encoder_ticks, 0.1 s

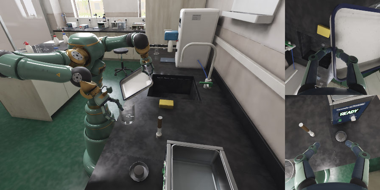R joints 48 115 -49 121 81 -39 123, 352 -425 1060, 68 -12 -72, -18 -98 0, 47, tips 0 -29 96, 0 29 97. L joints 106 -10 -83 64 -97 103 -93, 425 -117 1077, 22 13 -97, -94 -23 -25, 0, tips 0 4 96, 0 -4 96. Torso joints 379. Camera 504 -771 1378, -15 82 -55, 99 17 -1
2599,3360,1489,3421,2974,1599,3453,47,0,-29,96,0,29,97,3254,1936,1104,2778,950,3217,989,0,0,4,96,0,-4,96,379

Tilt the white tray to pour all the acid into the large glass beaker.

2599,3360,1489,3421,2974,1599,3453,48,0,-30,96,0,29,97,3254,1936,1105,2776,952,3218,988,0,0,-23,69,0,30,62,379
